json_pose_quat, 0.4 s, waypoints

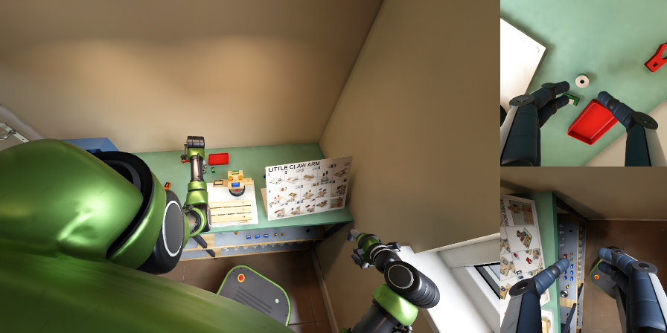R 400 -241 982, 26 -1 -97, -75 -63 -19, 41, tips 0 -30 145, 12 28 147, -12 29 147. L 507 579 881, 0 -1 -100, 49 87 -1, 42, tips 0 30 146, 12 -29 146, -12 -29 147. Base. Camera 99 36 1655, 54 28 -79, 46 -89 0
{"right": {"position": [0.400, -0.241, 0.982], "rotation": [0.049, -0.895, 0.428, -0.121], "gripper": 0.041, "thumb": [0.000, -0.030, 0.145], "index": [0.012, 0.028, 0.147], "middle": [-0.012, 0.029, 0.147]}, "left": {"position": [0.507, 0.579, 0.881], "rotation": [0.001, -0.251, -0.968, 0.003], "gripper": 0.042, "thumb": [0.000, 0.030, 0.146], "index": [0.012, -0.029, 0.146], "middle": [-0.012, -0.029, 0.147]}, "base": [0.000, 0.000, 0.000]}

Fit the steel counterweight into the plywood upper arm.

{"right": {"thumb": [0.000, -0.029, 0.145], "index": [0.012, 0.029, 0.147]}, "left": {"position": [0.508, 0.577, 0.821], "rotation": [0.000, -0.241, -0.971, 0.000]}, "base": [0.000, 0.000, -0.001]}
